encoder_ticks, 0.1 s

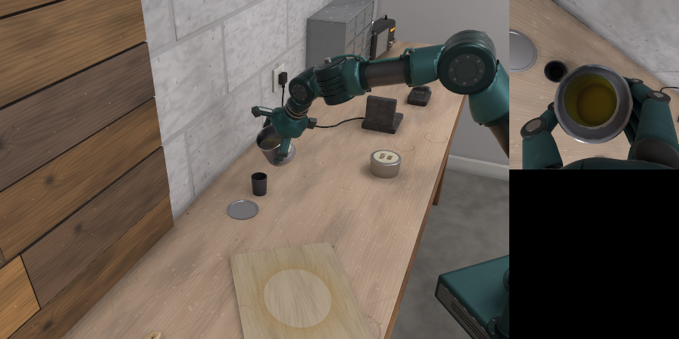R joints -50 32 82 20 39 50, 555 487 132, 47 15 -87, 86 -31 41, 79, tips 0 -51 144, 35 40 146, 12 47 146, -12 47 146, -35 40 146. Camera -575 913 799, 81 -26 -53, -32 -95 -3
1481,2411,2978,2274,2489,2613,79,0,-51,144,35,40,146,12,47,146,-12,47,146,-35,40,146

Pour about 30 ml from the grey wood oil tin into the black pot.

1481,2410,2978,2276,2490,2613,65,0,-17,139,35,27,145,12,32,145,-12,32,145,-35,26,145
